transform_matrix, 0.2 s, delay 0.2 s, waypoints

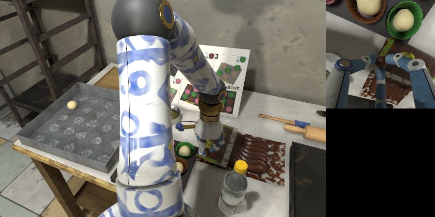R 450 0 90, 2 -3 -100, 99 -10 2, 20, tips 0 -18 146, 15 9 146, -15 10 146. Base. Camera -69 -81 706, 70 32 -64, 40 -92 -3
matrix: 0.102 0.995 0.016 0.450 0.994 -0.102 -0.026 0.000 -0.024 0.019 -1.000 0.090; gripper: 0.020; thumb: 0.000 -0.018 0.146; index: 0.015 0.009 0.146; middle: -0.015 0.010 0.146
base: 0.000 0.000 0.000

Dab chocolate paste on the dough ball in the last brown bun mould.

matrix: 0.129 0.992 0.017 0.398 0.991 -0.128 -0.031 0.073 -0.029 0.021 -0.999 0.085; gripper: 0.017; thumb: 0.000 -0.016 0.146; middle: -0.013 0.008 0.146
